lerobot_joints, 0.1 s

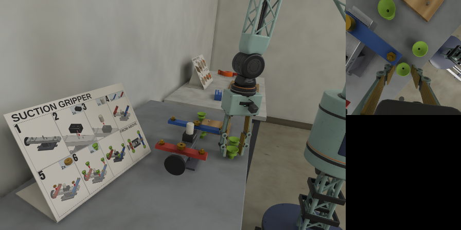R joints 58 45 129 3 6 90, 341 -494 40, 0 0 -100, -49 87 0, 62. Torso joints 240. Base. Camera 1178 -485 500, -88 -28 -38, -33 94 6
{"j1.pos": 57.9, "j2.pos": 45.4, "j3.pos": 129.0, "j4.pos": 2.5, "j5.pos": 5.7, "j6.pos": 90.1, "grip.pos": 35, "t1.pos": 240.0, "forward.pos": 0.0, "left.pos": 0.0, "turn_left.pos": 0.0}

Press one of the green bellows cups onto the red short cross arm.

{"j1.pos": 57.9, "j2.pos": 45.5, "j3.pos": 129.0, "j4.pos": 2.3, "j5.pos": 5.6, "j6.pos": 90.3, "grip.pos": 24, "t1.pos": 240.0, "forward.pos": -0.1, "left.pos": 0.2, "turn_left.pos": 0.0}
